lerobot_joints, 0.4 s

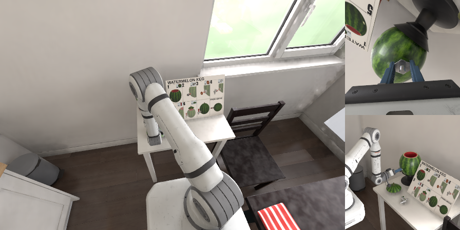R joints -25 61 122 25 -93 -39, 630 163 166, 100 0 0, 0 75 -66, 33. Torso joints 609. Base. Head -10 50. Camera -1 136 837, 63 -11 -76, -17 -98 0
{"j1.pos": -25.1, "j2.pos": 61.4, "j3.pos": 122.3, "j4.pos": 25.2, "j5.pos": -93.4, "j6.pos": -39.4, "grip.pos": 30, "t1.pos": 609.5, "forward.pos": 0.0, "left.pos": 0.0, "turn_left.pos": 0.0, "pan.pos": -10.0, "tilt.pos": 49.9}

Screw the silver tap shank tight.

{"j1.pos": -24.9, "j2.pos": 61.4, "j3.pos": 122.1, "j4.pos": 24.5, "j5.pos": -93.2, "j6.pos": 5.5, "grip.pos": 0, "t1.pos": 609.4, "forward.pos": 0.0, "left.pos": 0.0, "turn_left.pos": 0.0, "pan.pos": -10.0, "tilt.pos": 49.9}
